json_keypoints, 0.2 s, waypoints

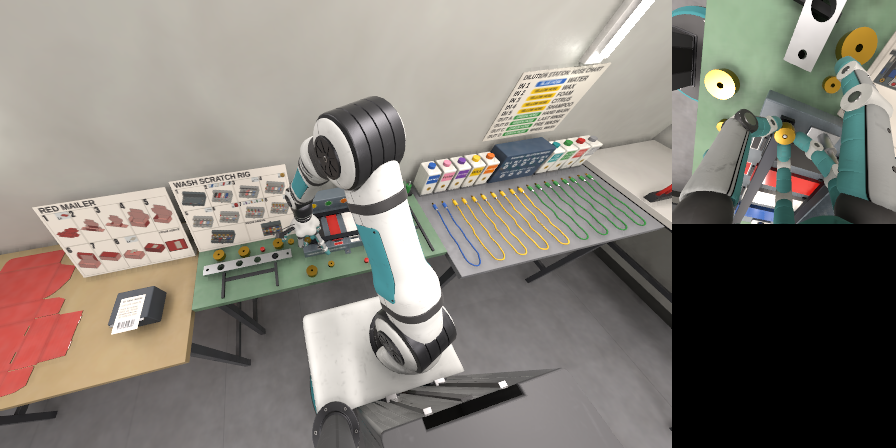R 491 162 79, -1 0 -100, 85 -53 0, 22, tips 0 -18 146, 89 -29 145, 11 17 146, -12 16 146, -95 -31 143. Base. Head -14 54. Camera 13 169 837, 56 -14 -81, -25 -97 0
{"arm": {"points": [491.5, 161.7, 199.0, 472.9, 172.8, 79.1, 508.7, 150.5, 78.9], "thumb": [0.0, -17.7, 145.8], "index": [89.2, -29.0, 144.9], "middle": [11.1, 16.7, 146.2], "ring": [-11.6, 15.7, 146.1], "little": [-94.9, -30.9, 143.2]}, "base": [0.0, 0.0, 0.000], "head": [-0.250, 0.950]}

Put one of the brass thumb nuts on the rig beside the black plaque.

{"arm": {"points": [491.4, 162.3, 199.0, 480.5, 171.4, 79.1, 501.0, 154.2, 78.9], "thumb": [0.0, -9.0, 141.1], "index": [89.2, -28.9, 144.9], "middle": [6.4, 8.6, 141.8], "ring": [-6.0, 8.5, 141.6], "little": [-99.5, -32.4, 139.7]}, "base": [0.3, 0.0, 0.000]}
